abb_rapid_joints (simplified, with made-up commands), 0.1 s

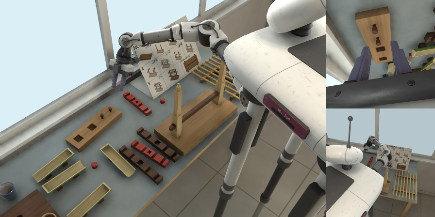R joints 10 100 -104 74 -52 66 116, 740 364 159, -23 40 -89, -87 -48 1, 34. Torso joints 681. Base. Camera -287 663 1100, 61 -32 -72, -47 -88 0
MoveAbsJ [9.5,99.8,-103.6,74.5,-51.8,66.3,116.2], v10, fine, tool0;
g_MoveTo 34.0;
Set_torso [680.5];
Set_base [0.0,0.0,0.0];

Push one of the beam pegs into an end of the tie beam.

MoveAbsJ [4.3,95.2,-105.7,69.0,-53.6,63.9,114.1], v400, fine, tool0;
